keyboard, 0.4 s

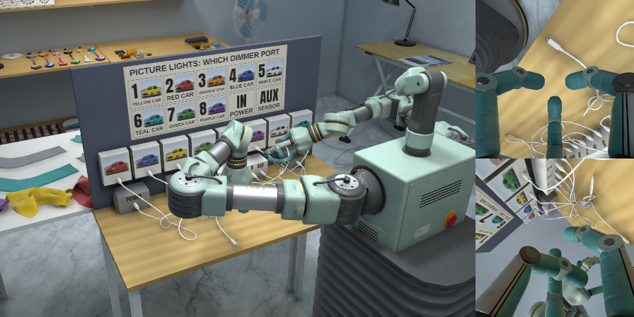R 106 725 1402, -89 46 3, 16 38 -91, 31, tips 0 28 102, 18 11 146, -18 11 147. L -2 802 1191, 0 100 -1, -99 0 -12, 28, tips 0 22 132, 19 -11 132, -18 -11 132. Base. Camera 924, 0 47 88, 100 0 0

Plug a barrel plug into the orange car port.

R> x1 L> a3 f56 s13 i1 q15
